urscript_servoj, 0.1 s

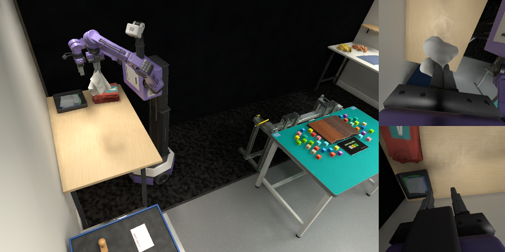R joints 113 56 96 108 57 140 10, 438 -225 1214, 0 1 -100, 12 99 0, 44. L joints 150 26 69 71 75 152 -114, 441 150 1405, 0 1 -100, -99 11 0, 6. Torso joints 809. Base. Camera 930 1579 2219, -51 -56 -65, -78 62 8
servoj([1.9779, 0.9823, 1.6700, 1.8925, 1.0016, 2.4411, 0.1677]) # right
rq_move(136) # right
servoj([2.6148, 0.4521, 1.1987, 1.2460, 1.3037, 2.6510, -1.9914]) # left
rq_move(239) # left
set_torso([0.809])
set_base([0.000, 0.000, 0.0000])

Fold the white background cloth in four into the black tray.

servoj([1.9812, 0.9868, 1.6739, 1.9037, 1.0031, 2.4446, 0.1730]) # right
servoj([2.6213, 0.4615, 1.2044, 1.2602, 1.3045, 2.6509, -1.9835]) # left
rq_move(255) # left
set_base([0.029, -0.001, -0.0447])
